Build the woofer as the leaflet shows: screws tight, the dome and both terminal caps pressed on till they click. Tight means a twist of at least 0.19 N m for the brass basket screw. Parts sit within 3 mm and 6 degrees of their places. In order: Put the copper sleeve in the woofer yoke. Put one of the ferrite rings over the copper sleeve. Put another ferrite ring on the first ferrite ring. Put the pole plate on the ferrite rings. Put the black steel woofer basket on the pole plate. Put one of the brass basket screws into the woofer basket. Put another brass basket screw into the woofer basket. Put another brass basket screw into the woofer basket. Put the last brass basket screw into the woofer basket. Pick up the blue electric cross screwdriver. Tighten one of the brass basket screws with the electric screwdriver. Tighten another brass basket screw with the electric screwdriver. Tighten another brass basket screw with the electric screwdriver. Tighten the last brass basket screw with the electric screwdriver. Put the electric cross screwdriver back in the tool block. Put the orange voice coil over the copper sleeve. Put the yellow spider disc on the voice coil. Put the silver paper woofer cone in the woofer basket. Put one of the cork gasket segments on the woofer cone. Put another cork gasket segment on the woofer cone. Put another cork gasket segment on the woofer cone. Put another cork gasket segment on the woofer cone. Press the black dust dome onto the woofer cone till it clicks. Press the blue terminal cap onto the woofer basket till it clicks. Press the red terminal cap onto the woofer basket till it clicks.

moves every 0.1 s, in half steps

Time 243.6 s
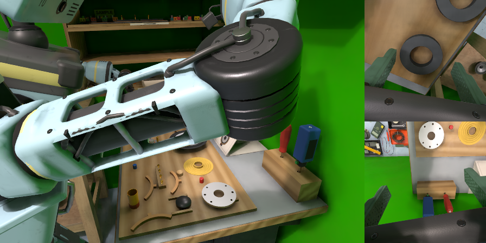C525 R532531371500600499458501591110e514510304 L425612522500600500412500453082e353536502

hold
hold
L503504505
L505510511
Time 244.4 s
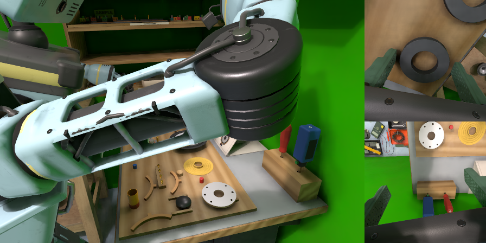C525 R532531371500600499458501591110e514510304 L426617524500600500412500453082e355537503

L500504500
L500502500
L500502500500500500460
L500500500500500500460
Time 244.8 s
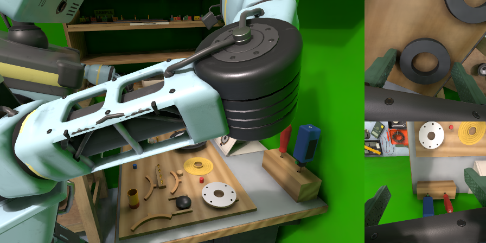C525 R532531371500600499458501591110e514510304 L426618524500600500412500453076e355537503

L500500500500500500460
L500500500500500500490
L500500500500500500490
L500500500500500500490
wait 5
L500470500
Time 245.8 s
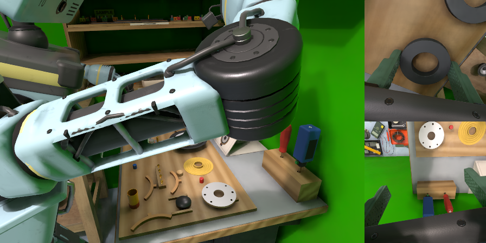C525 R532531371500600499458501591110e514510304 L426618524500600500412500453069e355537503

L502440496
L514426474
L526432446500502500500
L538454425
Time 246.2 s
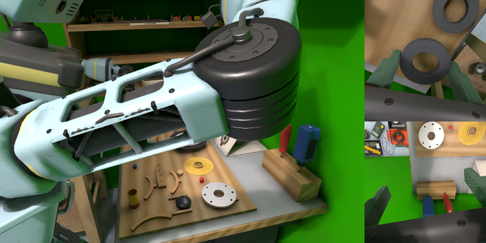C525 R532531371501600499458501591110e514510304 L430603516501600501411501454069e353535503

L547478412498502501500
L548492407498502501500
L546498405e551508514
L546500405500504500500e558504514
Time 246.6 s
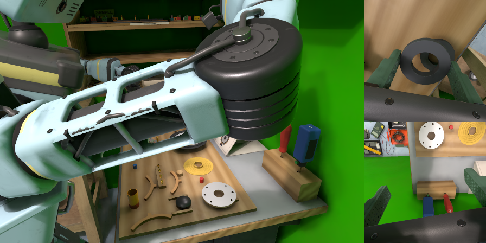C525 R532531371500600499458501591110e514510304 L440601496500600501411500455069e362537505

L548498407
L546500405
L546500405497502499500
L546500408
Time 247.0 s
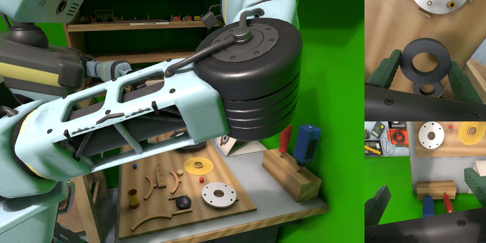C525 R532531371501600499458501591110e514510304 L451602475500600500410500457069e378539507

L546500408500502500500
L548500407500504500500e598512491
L545502411e596510485
L536510432
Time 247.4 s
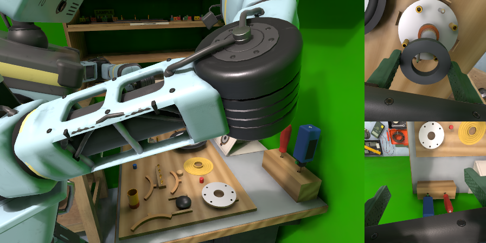C525 R532531371500600499458501591110e514510304 L461602455500600501409500458069e398543505

L521518456
L510512479
L503504493
hold
hold
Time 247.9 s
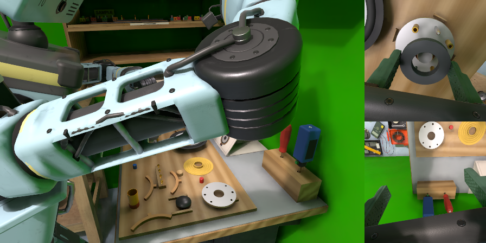C525 R532531371501600499458501591110e514510304 L463604451500600500409500458069e405545503

L498500501
L499504503502500499500
L500518500
L500530500
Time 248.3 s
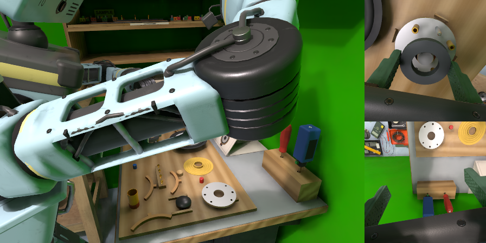C525 R532531371501600499458501591110e514510304 L463607451501600501409501458069e405546503

L500536500
L500536500
L500532500
L498524501
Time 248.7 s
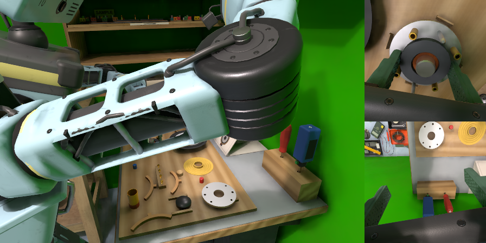C525 R532531371500600499458501591110e514510304 L463615452500600501409501458069e405549503

L500514500
L500504500
hold
hold
L500500500500500500514
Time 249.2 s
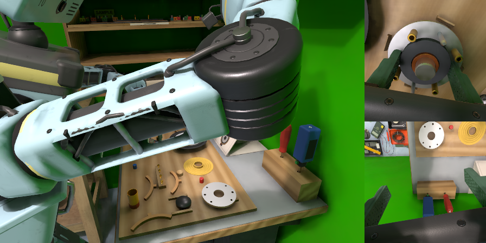C525 R532531371500600499458501591110e514510304 L462616452501600501409501458069e404550503

L500500500500500500507
hold
hold
L500496500
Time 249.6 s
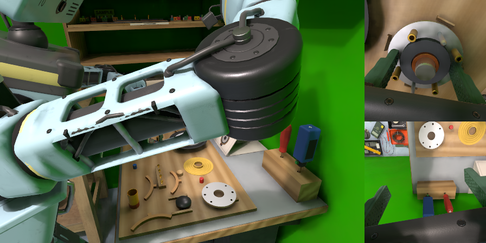C525 R532531371500600499458501591110e514510304 L462616452501600501409501458076e404550503

L501476502
L507452507
L521440524
L535440541498500501500e505464504
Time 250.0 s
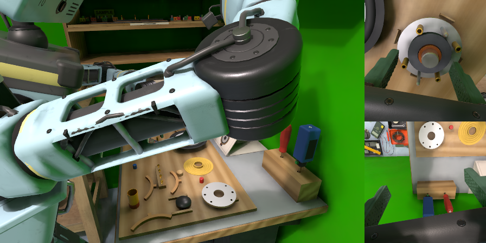C525 R532531371501600499458501591110e514510304 L465607454501600501409501458076e404546503

L537452540
L529468531
L516484516
L503494505
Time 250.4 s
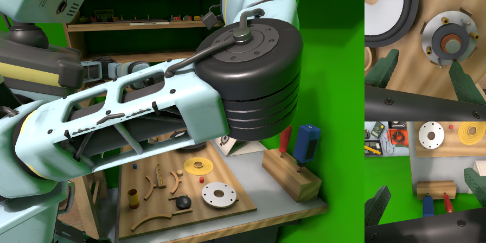C525 R532531371500600499458501591110e514510304 L471600461500600500409500458076e405542504

hold
hold
B499500501
B497504511
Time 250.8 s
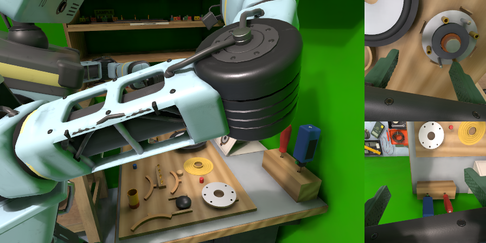C525 R532531372500600500458501591110e514510304 L470599461500600500409500458076e405542504

B492510528
B486515545
B482518555
B482519557
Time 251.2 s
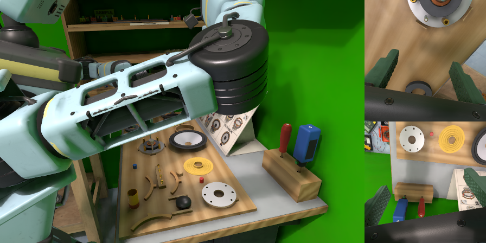C525 R520531394500600499445501584110e513510321 L447599473500600500416500446076e381542506

B485517550
B489512535
B495505516
hold
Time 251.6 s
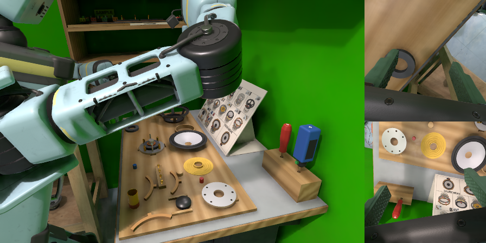C525 R511531407501600499438501579110e510510337 L431599480501600500421500438076e358542506

hold
hold
hold
hold
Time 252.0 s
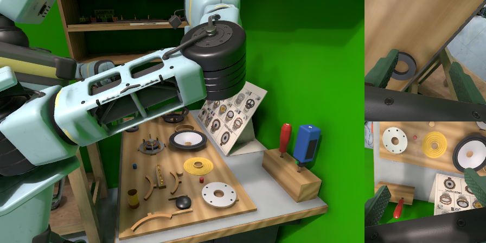C525 R512531406501600500439501579110e510510337 L432599479500600500421500439076e359542506

L500500500
hold
hold
hold
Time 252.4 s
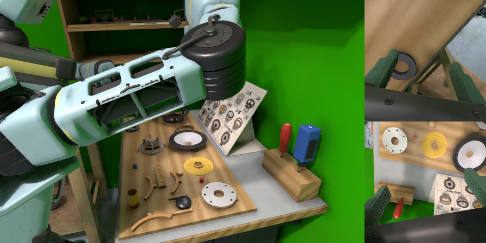C525 R512531406501600500439501579110e510510337 L432599479500600500421500439076e359542506

R503530491500506500500e504504478 L498516521500500500506
R509562477500514500500e507502449 L497532546
R513586467500520500500e506502435 L495546564
R516596463500524500500e506512435 L495550571
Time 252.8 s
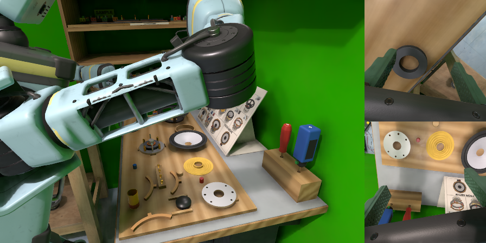C525 R514546401501600499448501585110e511510328 L431607490500600500421500439082e356544506

R516600463500524500500e508530441 L494542562
R516602463500524500500e509544450 L496532547
R514602461500524500500e507546454 L500516524
R514604461500524500500e505546458
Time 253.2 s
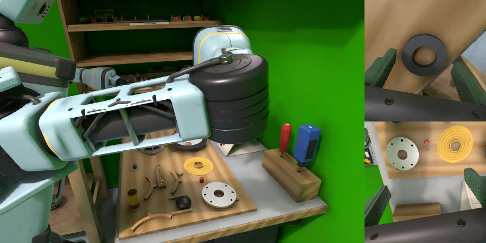C525 R517568392501600499464501593110e513518317 L431613498500600500421500439082e354546506

R514600461500524500500e503552454 L500498500
R516602460500524500500
R517602461500522500500
R516602463502522499500
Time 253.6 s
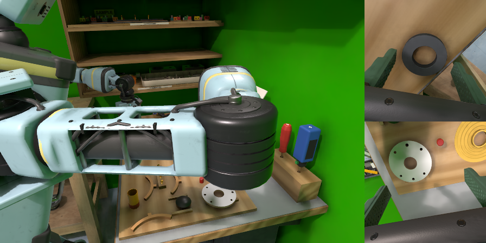C525 R521590384501600499481501598110e513529309 L431613498500600500421500439082e354546506

R514602461502524499500
R516598463500524500500
R513584469500520500500
R509562477500514500500
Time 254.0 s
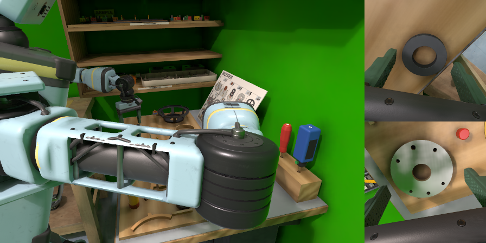C525 R524610377501600499497501600110e512538303 L431613498500600500421500439082e354546506

R504532488
hold
R500500500
R500500500
R500500500500502500500 L500504500
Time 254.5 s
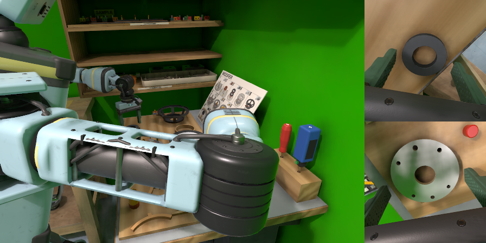C525 R524613375501600499499501600110e512540302 L431613498500600500421500439082e354546506

R496506501 L501518502
R489512502e500498500 L503530501
R491516501e501500504 L502526499
R498518501e501502504 L502514499
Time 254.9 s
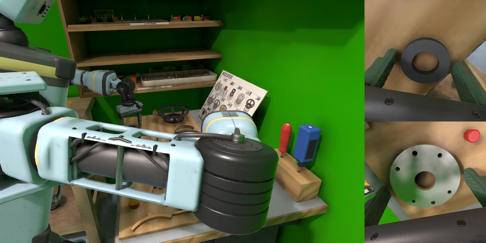C525 R522615376501600499499501600110e512540302 L431618498500600500421500439082e355547506

R500516500 L500506500
R500508500
hold
hold
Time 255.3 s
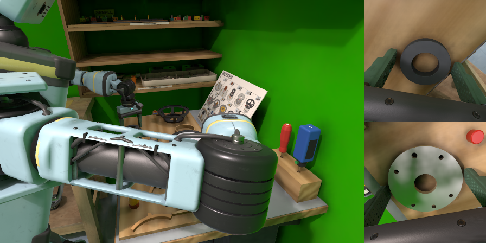C525 R522617376501600499499501600110e512540303 L431618498500600500421500439082e355548506

R500500500500500500460 L500500500500500500460
R500500500500500500460 L500500500500500500460
R500500500500500500460 L500500500500500500460
R500500500500500500490 L500500500500500500490
R500500500500500500490 L500500500500500500490
R500500500500500500490 L500500500500500500490
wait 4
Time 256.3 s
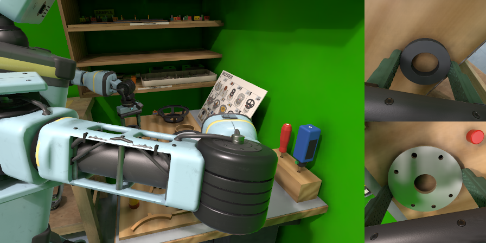C525 R522617376501600499499501600103e512540303 L431618498500600500421500439069e355548506

L500472500
L504446495
L520438472500504500500
L536448446500508500500
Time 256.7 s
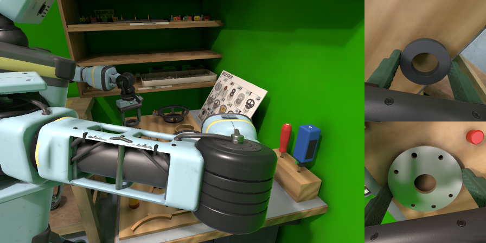C525 R522617376501600499499501600103e512540303 L434608494500600500420500440069e356545506

L549466430500512500500
L555482421500512500500
L557492417500512500500e579500487
L557492417500512500500
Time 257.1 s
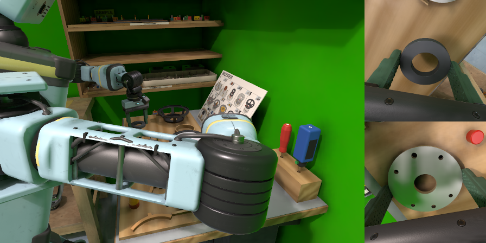C525 R522617376501600499499501600103e512540303 L445604477500600500415500448069e370545505

L557492417500512500500
L556492418500512500500
L557492420499512498500
L553496422499510498500
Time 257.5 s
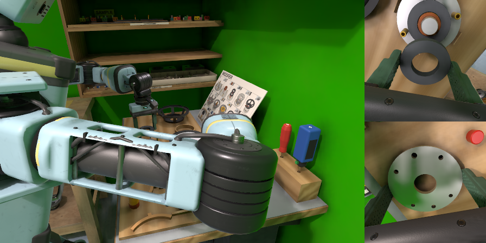C525 R522617376501600499499501600103e512540303 L458602459500600500410500455069e388546499

L541506440500508500500
L526514463500506500500
L510512483
hold
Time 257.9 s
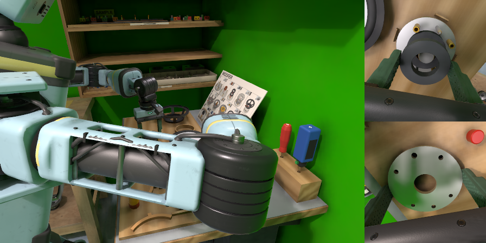C525 R523617376501600499499501600103e512540303 L463605451500600500409500459069e397547494

hold
hold
L499500498
L499504498
L499514498
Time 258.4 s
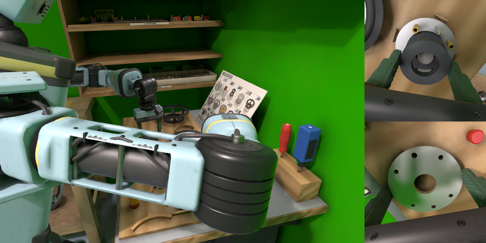C525 R523617376501600499499501600103e512540303 L462605451500600500409500459069e397548494

L499522498
L499526498
L500526500
L500522500
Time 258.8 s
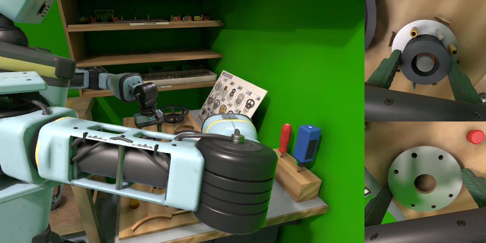C525 R522617376501600499499501600103e512540303 L462611451500600500409500459069e397550493

L500516500
L500508500
hold
hold
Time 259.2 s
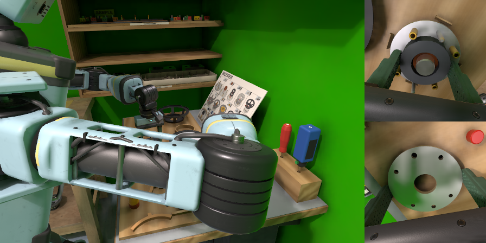C525 R522617376501600499499501600103e512540303 L462613451500600500409500459069e396552493

L500500500500500500514
L500500500500500500507
hold
hold
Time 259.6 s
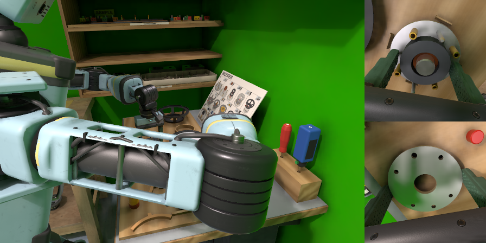C525 R522617376501600499499501600103e512540303 L462613451500600500409500459076e396552493

R500496500 L500496500
R498478501 L500470500
R496458508 L498444508
R484444526 L499446542
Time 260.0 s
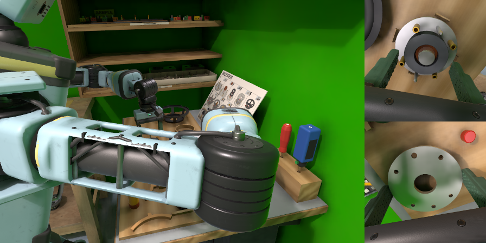C525 R522613376501600499500501600103e512539302 L462607452500600500409500459076e396549494

R470442545501500502500 L500464578e470470523
R463450559 L499482600
R461460560 L499490608
R468470549 L500494607
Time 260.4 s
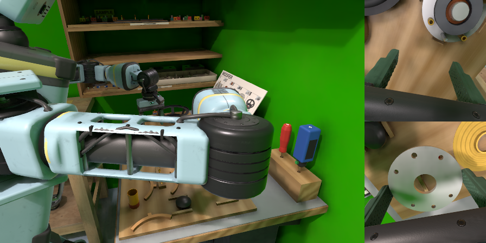C525 R514602389500600500500500600103e514536311 L462601474500600500409500459076e389544499

R477478533 L500494607
R489488515 L499494605
L500494602
L500494585
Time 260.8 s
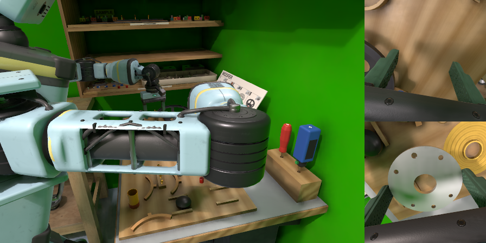C525 R512600392500600500500500600103e514535315 L462600496500600499409499459076e384543501

L500496563
L500498532
L500500510
hold
hold
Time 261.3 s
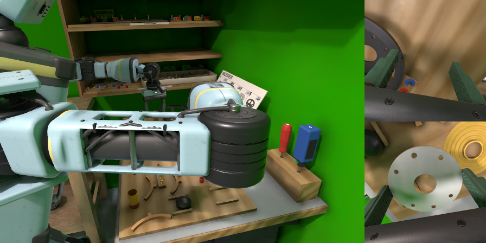C525 R512600392500600500500500600103e514535315 L462599503500600499409499459076e384542501

R498498501 L500500500502500499500 B504501497
B513503489
B522505482
B522506482
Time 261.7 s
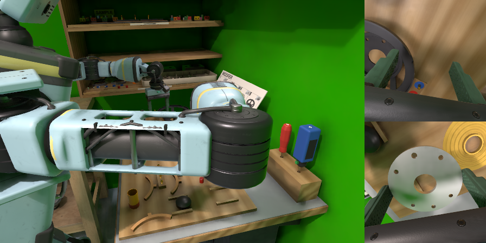C525 R515599392501600500503500600103e516535315 L469599504501600500408501461076e391542505

hold
hold
hold
hold
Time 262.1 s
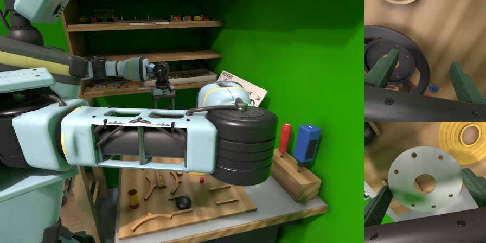C525 R517599392500600500504500600103e517535316 L473599505500600500407500463076e395542507

hold
hold
hold
hold
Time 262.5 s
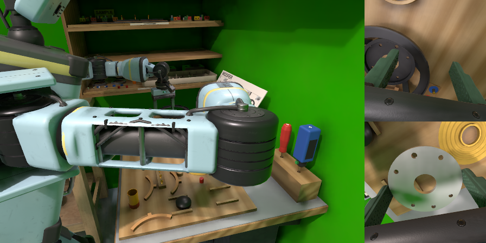C525 R518600393500600500504500600103e517535316 L473600505500600500407500463076e395542507

hold
hold
R479500522500514500500 L514502527500492500492
R456498545500530500500 L526502552500482500500
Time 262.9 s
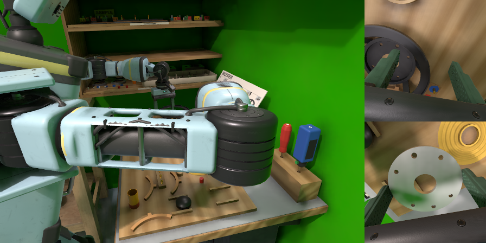C525 R516600394500600500508500600103e517535317 L474600507500600500408500461068e396542507

R441500560500540500500 L535502568500476500500
R436500566500544500500 L540504577500474500500
R431500569500546500500 L539502571502476499500
R428500571501548502500e494502584 L531500556502480499500
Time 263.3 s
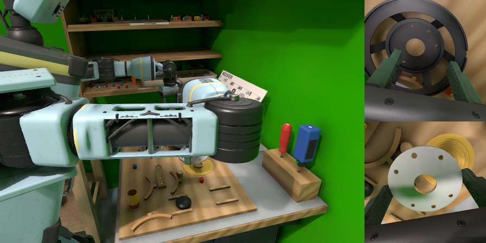C525 R503600408501600499539500592103e518537333 L482601522500600499417499445068e407542500

R424500574501552502500e488502588 L519500535502488499500
R424500576500552500500e483504592 L507500514
R424500576500552500500e477506594
R423502575500552500500e470508591
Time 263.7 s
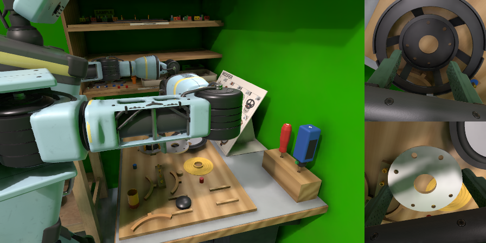C525 R486601424500600499571500570103e514538353 L484601526500600499420499440068e413542496

R424498576501552502500e463508591
R424500576501552502500e458508587
R426502575500552500500e452508586
R426502575502550499500e446506583
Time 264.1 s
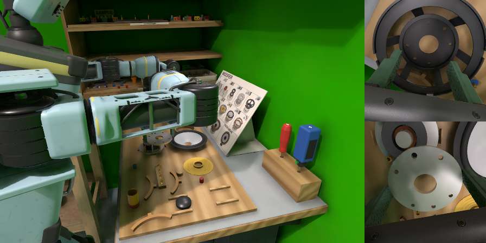C525 R470601441500600499593500537103e505540373 L484601526500600500420500440068e413541496

R437510560502542499500
R456516542500530500500
R480516521501516502500
R496506508
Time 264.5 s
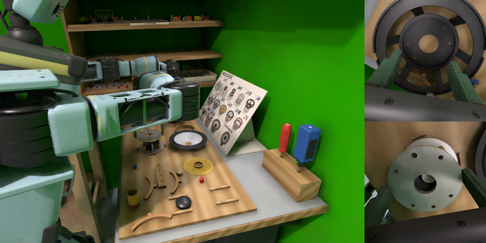C525 R460605451500600500599500514103e496542383 L484601526500600500420500440068e413541496

hold
hold
R505498497497500499500 L495502493
R509502496497502499500 L492510488
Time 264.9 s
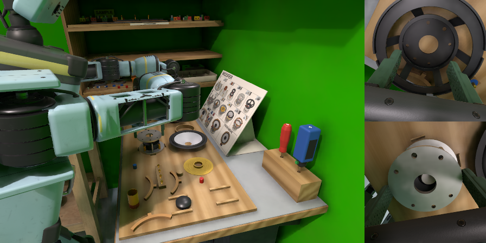C525 R460605451500600500599500514103e496542383 L484601526500600500420500440068e412542497

R509514499 L493532490
R504524499 L498552497
R500524500 L500564500
R500518500 L500562500
